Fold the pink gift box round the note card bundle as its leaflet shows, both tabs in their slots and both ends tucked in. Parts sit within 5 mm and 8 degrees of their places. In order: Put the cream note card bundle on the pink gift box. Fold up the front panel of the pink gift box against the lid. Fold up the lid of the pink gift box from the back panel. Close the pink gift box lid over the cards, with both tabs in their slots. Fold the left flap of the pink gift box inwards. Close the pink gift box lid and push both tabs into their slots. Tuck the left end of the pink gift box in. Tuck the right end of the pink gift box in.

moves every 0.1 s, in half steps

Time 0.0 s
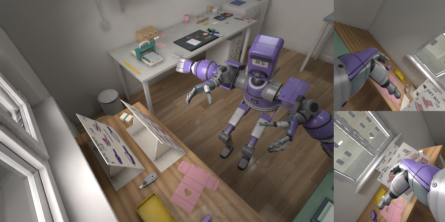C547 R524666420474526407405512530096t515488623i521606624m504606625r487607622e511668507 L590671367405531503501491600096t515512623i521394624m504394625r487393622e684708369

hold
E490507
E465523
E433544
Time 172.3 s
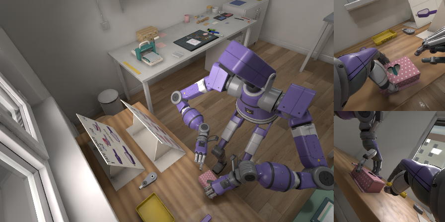C547 R524736365481565426483424437007t515531624i515563625m506543574r490540566e501716482 L536741341484596525587502549071t515498625i521411625m504411625r487411622e640703332

R490460526510492498500t500491500i500509500 Lt500496500i500502500m500501500r500501500
R487440538517488497500t500486500i500514500 Lt500501500i500499500m500499500r500499500
R486434544520486496500t500483500i500517500 L500498500t500501500i500499500m500498500r500498500
R491442540517488497500t500482500i500518500 L500482500t500502500i500498500m500498500r500497500
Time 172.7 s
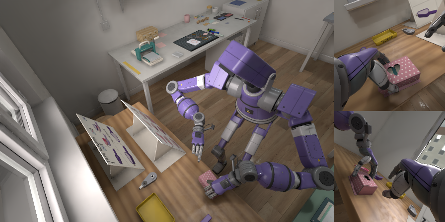C547 R521724374488573433488432428030t515516624i516579626m506543574r490540566e493700489 L536740341485596525587501549075t515500624i521410625m504410625r487410622e640703332

R496456529512490497500t500481500i500518500e476416520 L500464500t500502500i500498500m500497500r500497500
R494474517t500485500i500514500e481432509 L507442494497502503500t500506500i500493500m500493500r500493500
R494490508503500499500 L520422485493504506500t500509500i500491501m500489500r500490500
L538416474488506512500t500507500r500491500
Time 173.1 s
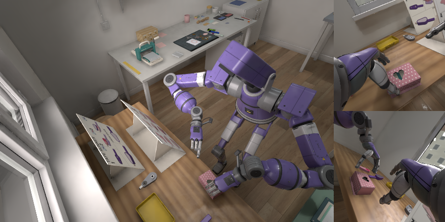C547 R520719378491577436489436424056t515498624i515595626m506543574r490540566e490687492 L539726339481596521588507547092t515507624i521401626m504401626r487401622e642698330

L553430465484510517500t500503500i500495500r500494500
L557446462481512518500
L547462469484510515500
L529478480491506509500
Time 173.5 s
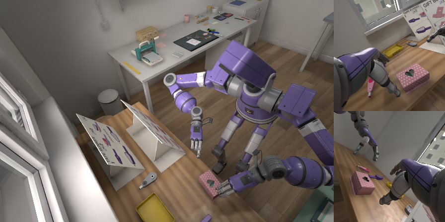C547 R520719378491577436489436424056t515498624i515596626m506543574r490540566e490687492 L550715331471595511589523539096t515509624i521398625m504398625r487397622e658690331

hold
hold
L498500499500500500500
hold
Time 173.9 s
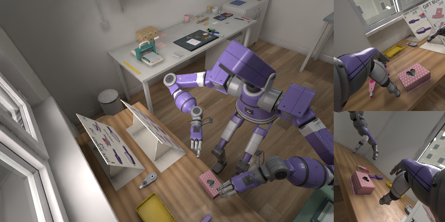C547 R520719378491577436489436424056t515498624i515596626m506543574r490540566e490687492 L550715331471595511589523538096t515509624i521398625m504398625r487397622e660689331

hold
hold
hold
hold
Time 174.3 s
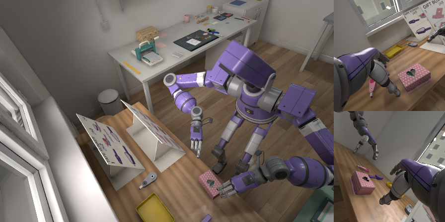C547 R520719378491577436489436424056t515498624i515596626m506543574r490540566e490688492 L550715331471595511589523538096t515509624i521398625m504398625r487397622e660689331

hold
hold
hold
hold
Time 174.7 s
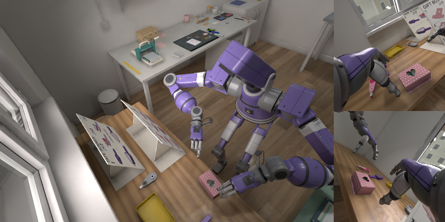C547 R520719378491577436489436424056t515498624i515596626m506543574r490540566e490688492 L550715331471595511589523538096t515509624i521398625m504398625r487397622e660689331

done
